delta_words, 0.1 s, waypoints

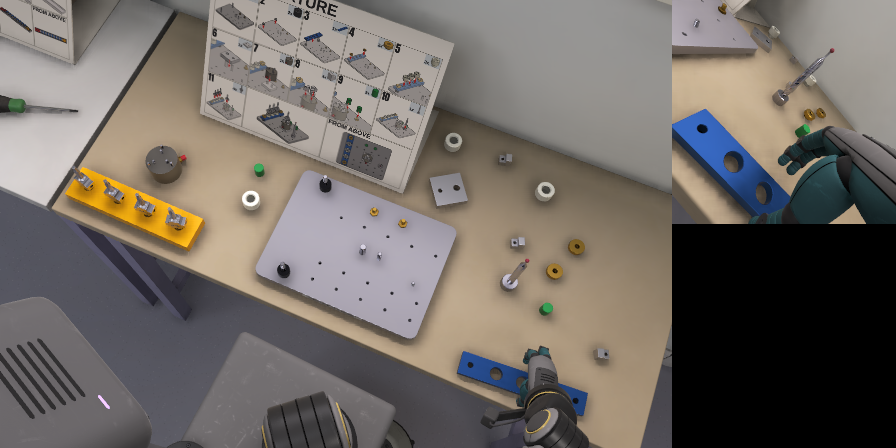R 312 1093 171, 0 100 0, 33 0 94, 55, tips 13 6 105, 18 73 105, 3 73 105. Base. Camera 1126, 1 93 38, 100 -1 0

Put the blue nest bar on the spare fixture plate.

R down 16 tipaway 0 open 1t500500500i500499500m500499500 B500500500
